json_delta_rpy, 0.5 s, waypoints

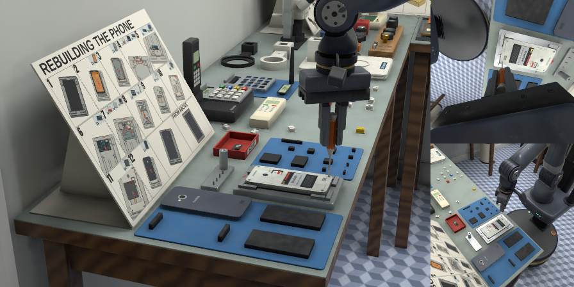R 429 1 95, 0 0 -100, 88 48 0, 13. Base. Camera 254 1055 537, 32 -86 -39, -94 -34 -2

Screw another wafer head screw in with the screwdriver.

{"arm": {"position": {"x": -0.8, "y": -0.1, "z": -2.3}, "rotation": {"roll": 0.2, "pitch": -0.1, "yaw": -64.1}, "grip": 0.00}, "base": {"forward": 0.0, "left": -0.2, "turn_left": 0.0}}
